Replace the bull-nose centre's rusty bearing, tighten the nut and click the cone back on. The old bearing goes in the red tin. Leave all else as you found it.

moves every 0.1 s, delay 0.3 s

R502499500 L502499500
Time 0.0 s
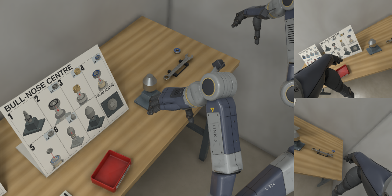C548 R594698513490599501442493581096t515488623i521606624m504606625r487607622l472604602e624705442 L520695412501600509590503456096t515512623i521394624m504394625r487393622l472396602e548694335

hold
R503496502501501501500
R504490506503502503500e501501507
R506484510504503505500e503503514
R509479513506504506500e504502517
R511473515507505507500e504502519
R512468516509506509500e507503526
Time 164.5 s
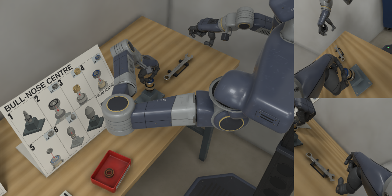C548 R556731541479596518414473544028t516517607i516577607m506543574r490540566l479539560e663718529 L502740491499600500424500435004t518467607i518440609m506455563r490458556l478458551e483682398

L503501497499538500500e509496539
L503500496499534500500e509492535
L502500496499527500500e508492528
L502500496499518500500
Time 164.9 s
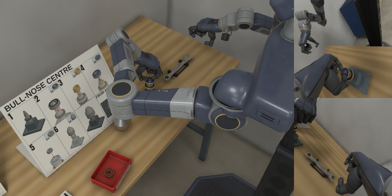C548 R556731541479596518414473544028t516517607i516577607m506543574r490540566l479539560e663717528 L503740492500600501401500487004t518467607i518440609m506455563r490457556l478458551e484684414

L501500496499509500500
hold
hold
L500499498500500500500
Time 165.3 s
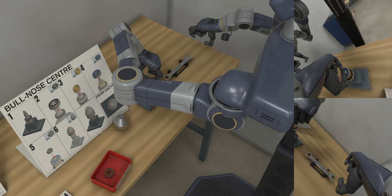C548 R557731541479596518414473544028t516517607i516577607m506543574r490540566l479539560e663717529 L503740491500600501402500521005t518467607i518440609m506455563r490457556l478458551e487681425

hold
Lt500477485
hold
hold
Le501505501
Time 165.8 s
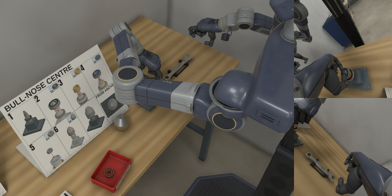C548 R557731541479596518414473543028t516517607i516577607m506543574r490540566l479539560e663717529 L503740491501600501402500522004t518467607i518440609m506455563r490457556l478458551e488681426

L501499498499500501500e502510502
Le502512502
L501500498500495500500t500488493i503514492
L501500497500485500500t501500500i500501500
L500500497500474500500t500502500i499499500
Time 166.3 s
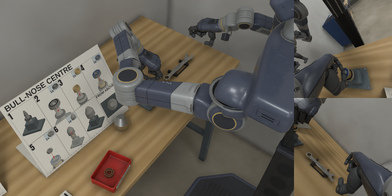C548 R556731541479596518414473543028t516517607i516577607m506543574r490540566l479539560e663717528 L503740491500600500402500522004t518467607i518440609m506455563r490457556l478458551e488683426

L500500497501465500500t501503500i499497500
L500500497501459500500t500504500i499496500
L499499498500457500500t500507501i499491499m500501503r500501502l500501501
L500499499500457500500t499507499m500501506r501503503l501503503
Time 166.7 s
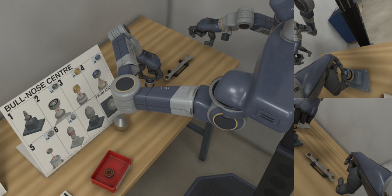C548 R556731541479596518414473543028t516517607i516577607m506543574r490540566l479539560e663718529 L503740491500600500400499493007t517469607i518439609m506455563r490457556l478458551e485688416

L500499499501457500500t500502499i500496499r500502506l500502504
L500498499501457500500t500499499m500500506r500501504l501501506e499493465
L500498498501457500500m500500505
L500499498500458500500m500501505r500500502l501500504
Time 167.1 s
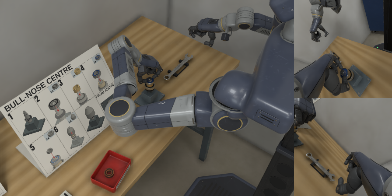C548 R556731541479596518414473543028t516517607i516577607m506543574r490540566l479539560e663718529 L503740491499600499420499440017t517476608i517432608m506456566r490459558l478459552e484691402

L501500498500461499500r500500502l500501502e500490490
L501500499500462499500r500500502l500500502
L501500499500462500500r500500502l500500501
L501499499500463501500r500500502
